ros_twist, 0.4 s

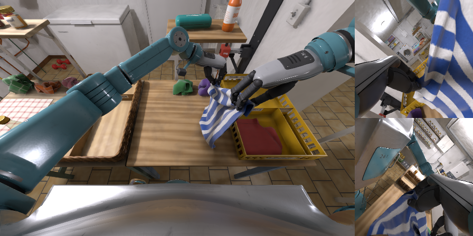R 316 -168 347, 0 20 -98, -1 98 20, 3, tips 16 41 123, 22 58 125, 5 60 125. L 516 -163 253, 1 -36 -93, 0 93 -36, 2, tips 14 -35 126, 20 -51 126, 4 -52 126. Base. Head 0 57. Camera 127 0 581, 54 0 -84, 0 -100 0

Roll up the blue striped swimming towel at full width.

right_twist: {linear: {x: 0.000, y: 0.094, z: -0.106}, angular: {x: -0.01, y: 0.00, z: 0.00}}
right_gripper: {position: 0.000}
right_thumb: {thumb_x: 0.000, thumb_y: 0.000, thumb_z: 0.000}
right_index: {index_x: 0.000, index_y: 0.000, index_z: 0.000}
right_middle: {middle_x: 0.000, middle_y: 0.000, middle_z: 0.000}
left_twist: {linear: {x: 0.000, y: 0.080, z: -0.097}, angular: {x: 0.10, y: 0.01, z: -0.01}}
left_gripper: {position: 0.000}
left_thumb: {thumb_x: 0.000, thumb_y: 0.000, thumb_z: 0.000}
left_index: {index_x: 0.000, index_y: 0.000, index_z: 0.000}
left_middle: {middle_x: 0.000, middle_y: 0.000, middle_z: 0.000}
cmd_vel: {linear: {x: 0.000, y: 0.000}, angular: {z: 0.000}}
head: {pan: 0.00, tilt: 0.00}
